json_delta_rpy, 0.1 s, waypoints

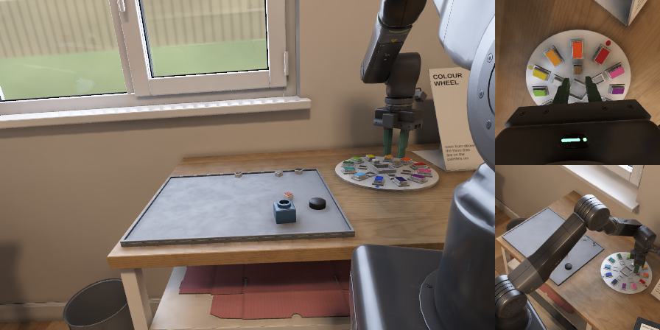R 713 -21 54, 0 -1 -100, -67 -74 0, 30. Base. Camera -145 159 312, 91 27 -32, 26 -96 -7

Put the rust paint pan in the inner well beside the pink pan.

{"arm": {"position": {"x": -66.9, "y": 76.8, "z": 13.4}, "rotation": {"roll": 0.1, "pitch": 0.1, "yaw": 24.4}, "grip": 0.27}, "base": {"forward": -0.1, "left": 0.2, "turn_left": 0.0}}
